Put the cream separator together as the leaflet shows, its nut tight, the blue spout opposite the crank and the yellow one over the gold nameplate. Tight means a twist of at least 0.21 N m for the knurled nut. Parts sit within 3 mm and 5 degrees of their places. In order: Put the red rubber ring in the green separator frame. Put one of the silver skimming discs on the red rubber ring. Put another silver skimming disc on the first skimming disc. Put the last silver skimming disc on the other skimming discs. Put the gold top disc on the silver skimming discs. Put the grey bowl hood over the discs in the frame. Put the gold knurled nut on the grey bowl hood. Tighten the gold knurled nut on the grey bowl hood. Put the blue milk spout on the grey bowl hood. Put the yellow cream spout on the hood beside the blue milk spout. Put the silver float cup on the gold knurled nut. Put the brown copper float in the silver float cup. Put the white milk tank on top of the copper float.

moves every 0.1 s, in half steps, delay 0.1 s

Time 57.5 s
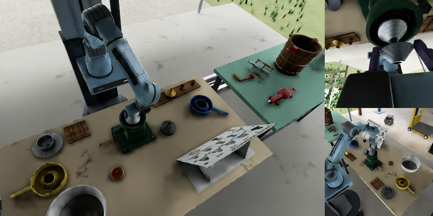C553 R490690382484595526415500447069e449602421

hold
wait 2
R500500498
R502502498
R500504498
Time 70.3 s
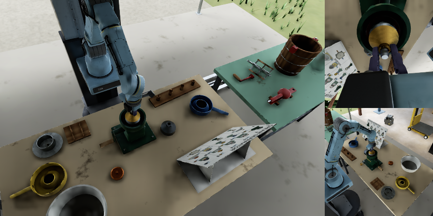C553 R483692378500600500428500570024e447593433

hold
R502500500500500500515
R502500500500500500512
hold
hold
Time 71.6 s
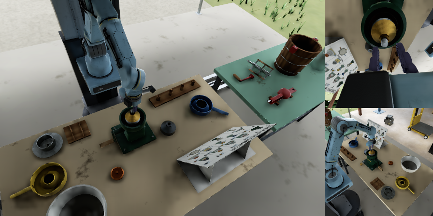C553 R484680378500600500427501569036e445590438

R546494513500472500512
R568520520500458500500
R583544525500450500500
R591564525500444500500
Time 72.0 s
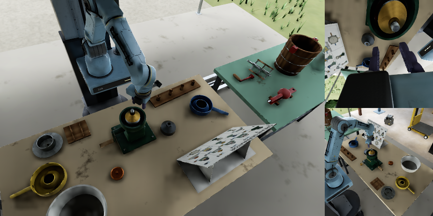C553 R498683381500600500411500545048e451593435

R594576527500442500500e553548460
R596582528500444500500
R588584528500448500500
R586588527500448500500
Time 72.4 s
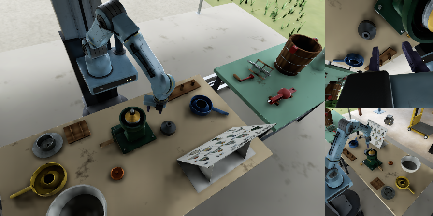C553 R518701387500600500400500504048e464605427

R576588520500454500500
R567586518500460498500
R550572514500470498500
R533558511498478500500
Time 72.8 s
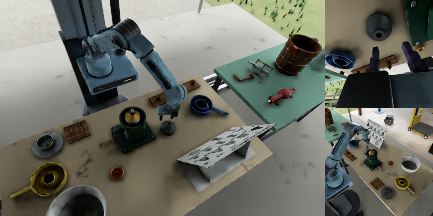C553 R533719391500600501404500474048e476618422

R517538504498488500500
R506520501
R502510500
hold
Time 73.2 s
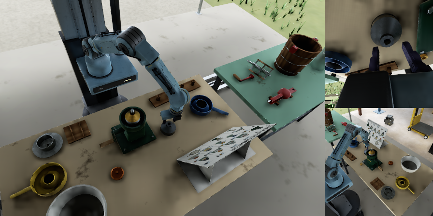C553 R535724391500600500405500469048e479623421

hold
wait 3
R498506498
R498512498
R500518500
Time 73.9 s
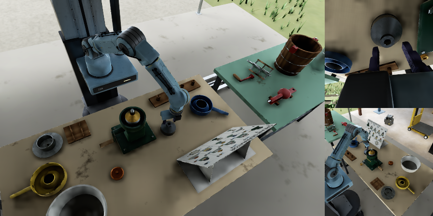C553 R535725391500600500405500469048e479623421

R500522500
R500522500
R498520500
R498512500
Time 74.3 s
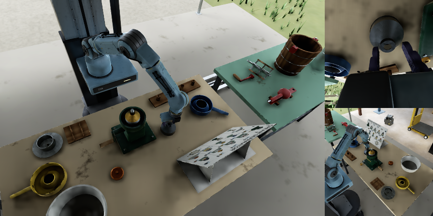C553 R535730391500600500405500469048e480626420

R498506498
hold
hold
R500500500500500500472
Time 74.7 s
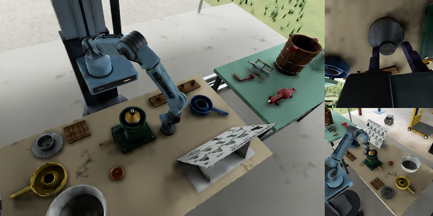C553 R534731391500600500405500469048e480626420

hold
hold
hold
hold
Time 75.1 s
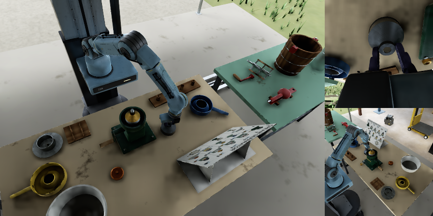C553 R534731391500600500405500469035e480626420

hold
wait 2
R500496500
R500492500
R500480498
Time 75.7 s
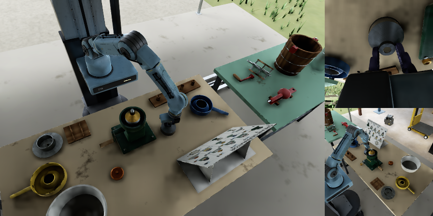C553 R534731391500600500405500469035e480626420

R498468498
R492450500
R485436499
R472420494
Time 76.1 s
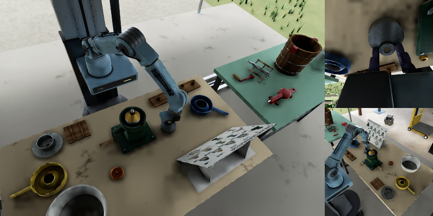C553 R533722391500600500405500469035e476619422

R461410490e445442510
R452400488
R448398489
R446398489
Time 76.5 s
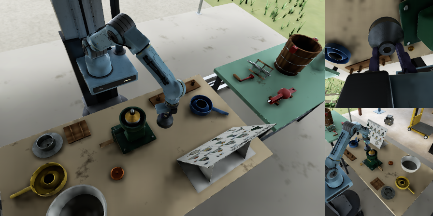C553 R524702389500600500405500469035e464606426

R444398488
R440402486
R435406485
R427414483
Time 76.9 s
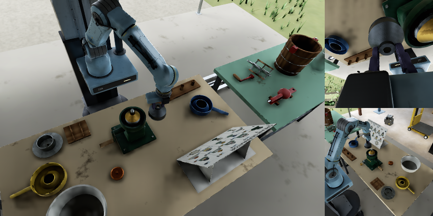C553 R512681387500600500405500469035e451595433

R418428481
R412448480
R414468482
R433494486500500500500
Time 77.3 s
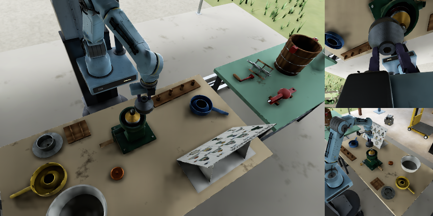C553 R494667383500600500405500469035e440588439

R450514488
R474534493
R491544496
R500548498
